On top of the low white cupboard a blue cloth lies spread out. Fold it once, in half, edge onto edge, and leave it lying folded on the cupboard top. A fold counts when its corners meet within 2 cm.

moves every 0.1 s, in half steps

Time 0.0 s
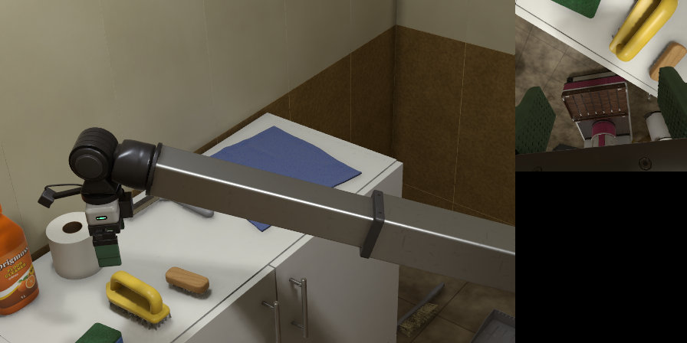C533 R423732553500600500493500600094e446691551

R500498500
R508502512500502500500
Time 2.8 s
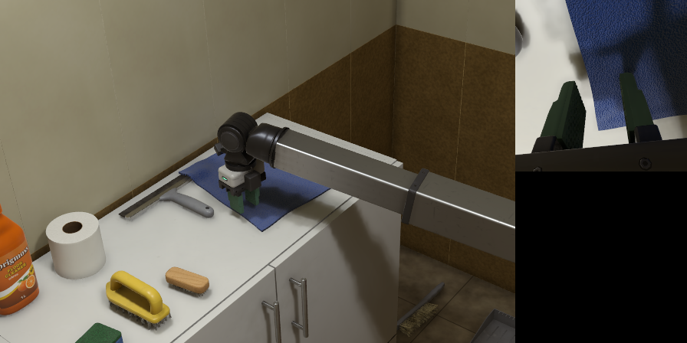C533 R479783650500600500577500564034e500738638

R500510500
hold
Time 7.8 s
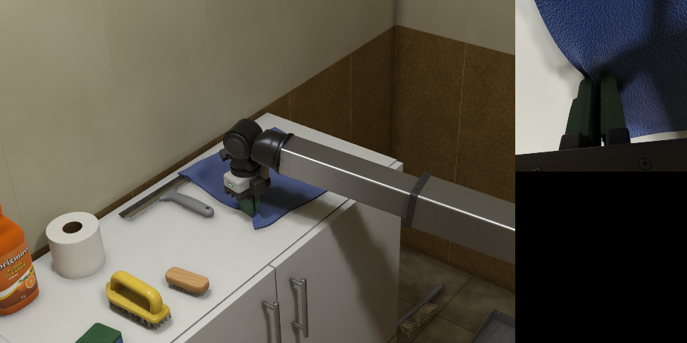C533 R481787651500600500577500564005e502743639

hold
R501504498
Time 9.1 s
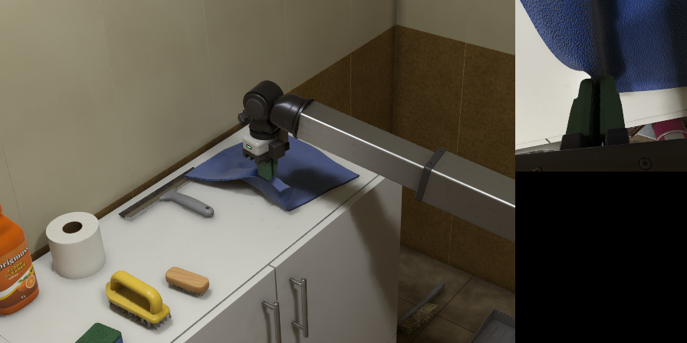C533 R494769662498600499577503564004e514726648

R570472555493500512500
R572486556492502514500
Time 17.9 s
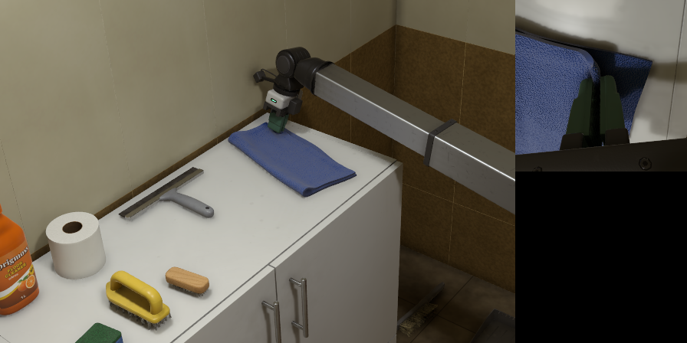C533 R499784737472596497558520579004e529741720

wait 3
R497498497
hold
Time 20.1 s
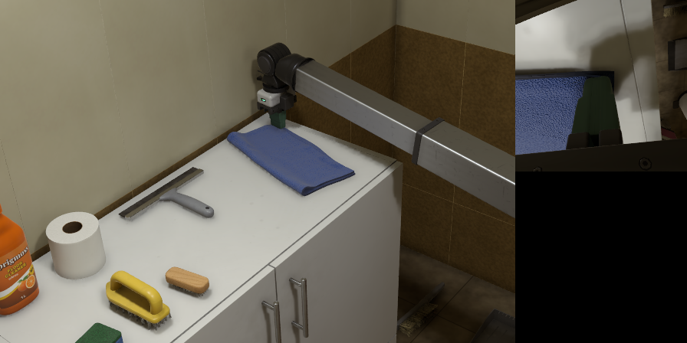C533 R501787745500600500573501568000e517741727

hold
hold
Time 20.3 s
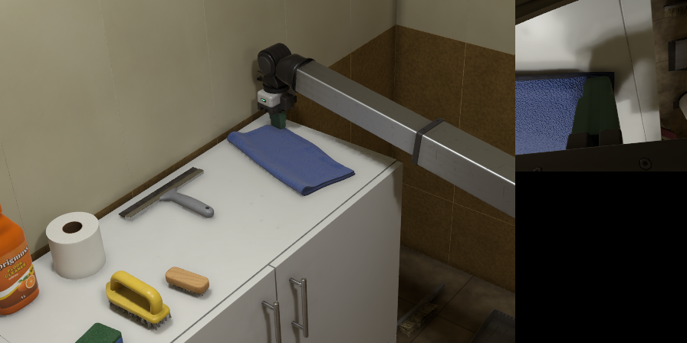C533 R501787745499600500573501569000e517741727

R500482494
R501458487500500500539
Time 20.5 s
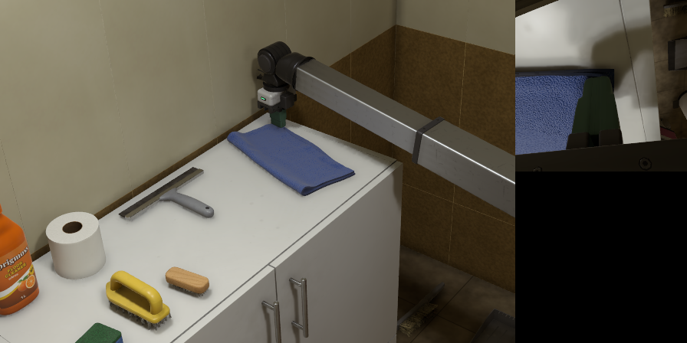C533 R501784745500600500573501568000e518740727

R498432473502500501500
R493414458504502502540
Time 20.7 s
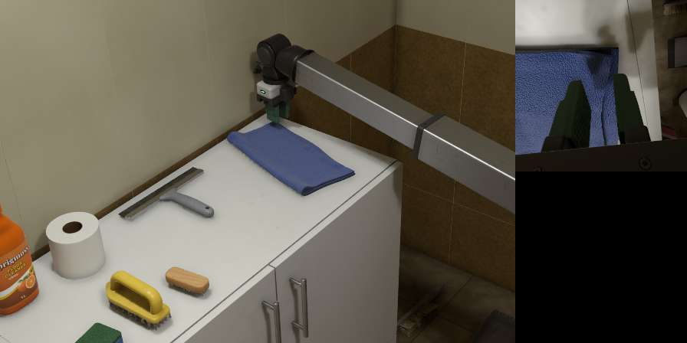C533 R500777742499600500573500568038e518734725

R490414442506504502540
R486424434507506505540
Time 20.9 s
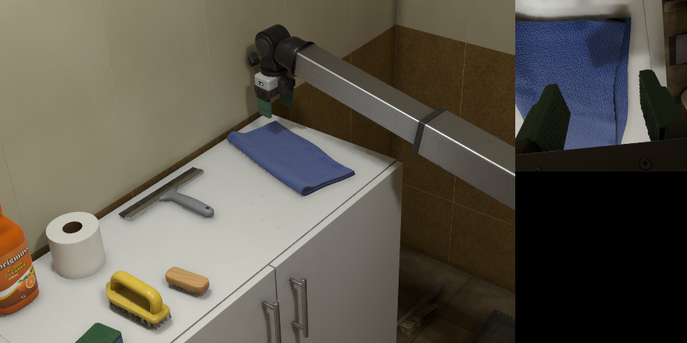C533 R499768735498600503574500567077e517726718

R482436423506506507530
R482448419507506505500
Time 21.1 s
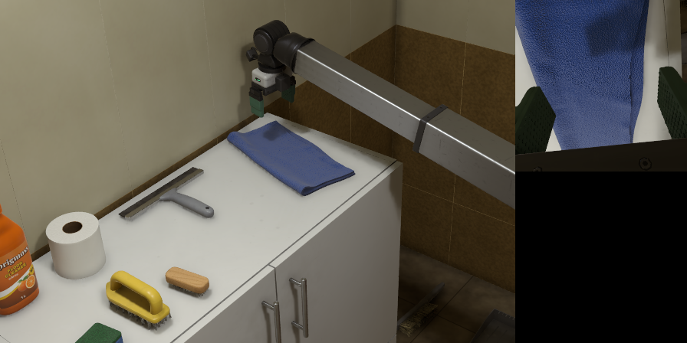C533 R497762727496600505576500565094e517720710

R483464426507506505500
R488476441505504504500
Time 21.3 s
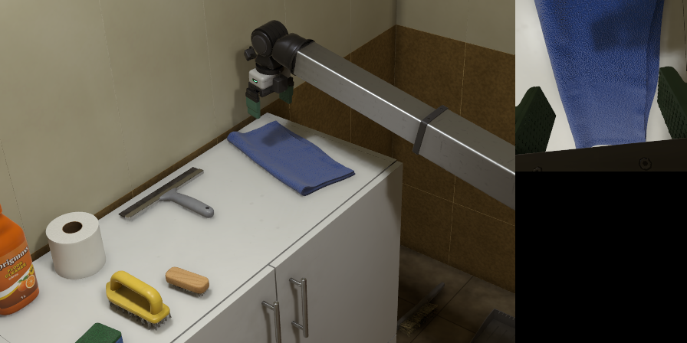C533 R496758719494600507577500564094e516716701

R494488467
hold
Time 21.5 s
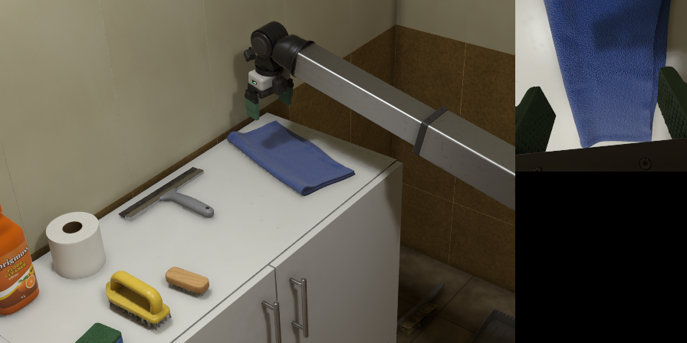C533 R495758717494599508577500563094e516715697

hold
hold
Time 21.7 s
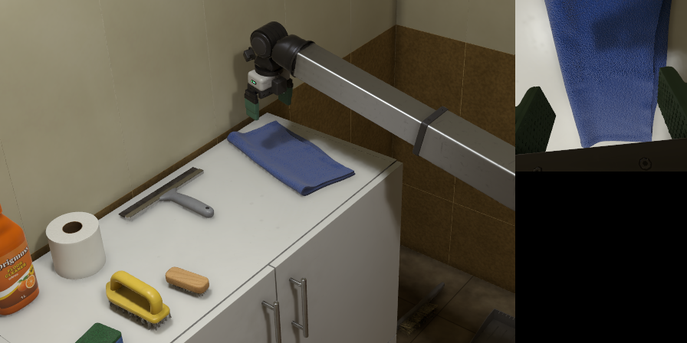C533 R495758717494599508577500563094e516715697

hold
hold
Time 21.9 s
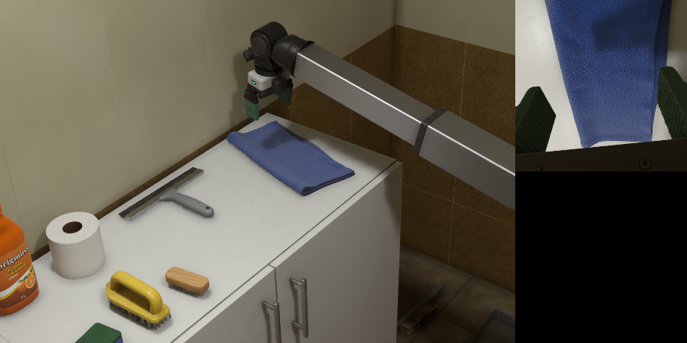C533 R495758717494599508577500563094e516715697

hold
R499496497
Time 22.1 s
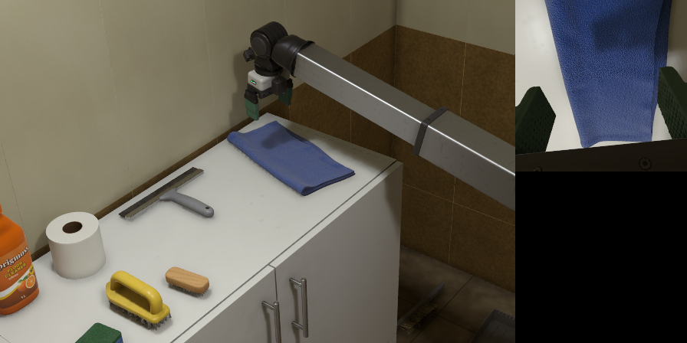C533 R495758717494600508577500563094e516715697

hold
hold
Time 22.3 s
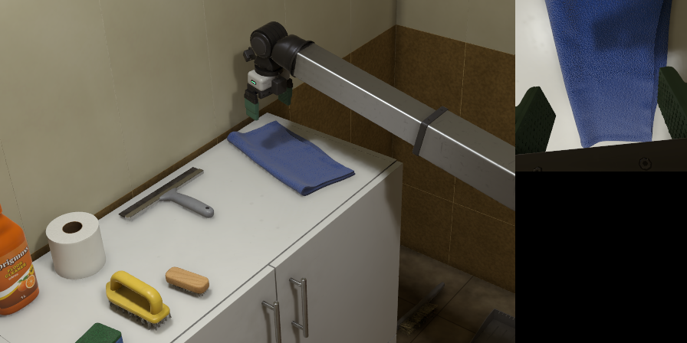C533 R495758717494600508577500563094e516715697

done
